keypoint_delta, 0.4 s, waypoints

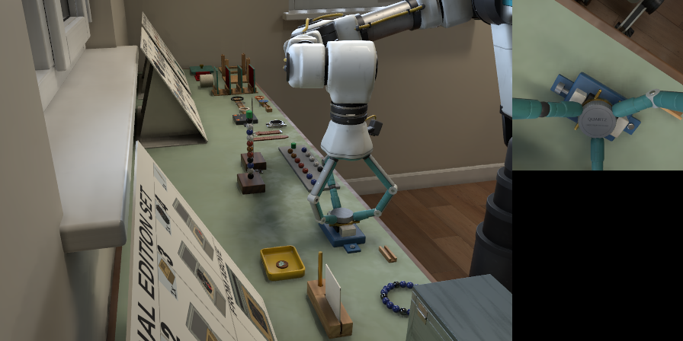R 147 449 774, 0 100 0, 23 0 -97, 36, tips 0 -25 167, 20 13 167, -22 12 167. Camera 1213, -1 40 92, 100 2 0

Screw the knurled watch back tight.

R499501501466500484538499515t500496500i503502500m497501500
